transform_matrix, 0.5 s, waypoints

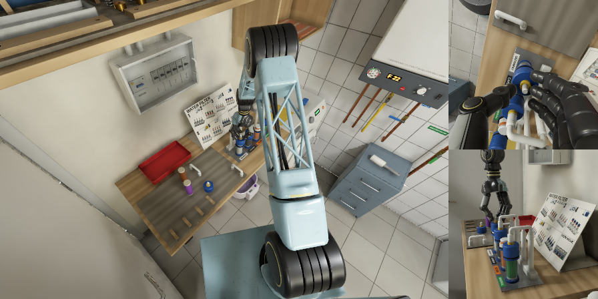R 773 -63 189, 0 -1 -100, 61 79 -1, 23, tips 0 -24 176, 30 21 178, 0 23 178, -30 21 178. Camera 14 189 1046, 61 -12 -78, -19 -98 0
matrix: -0.794 0.608 -0.001 0.773 0.608 0.794 -0.008 -0.063 -0.004 -0.007 -1.000 0.189; gripper: 0.023; thumb: 0.000 -0.024 0.176; index: 0.030 0.021 0.178; middle: 0.000 0.023 0.178; ring: -0.030 0.021 0.178

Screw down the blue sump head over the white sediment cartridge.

matrix: -0.914 -0.407 0.003 0.776 -0.407 0.914 -0.003 -0.062 -0.001 -0.004 -1.000 0.188; gripper: 0.022; thumb: 0.000 -0.025 0.176; middle: 0.000 0.022 0.178
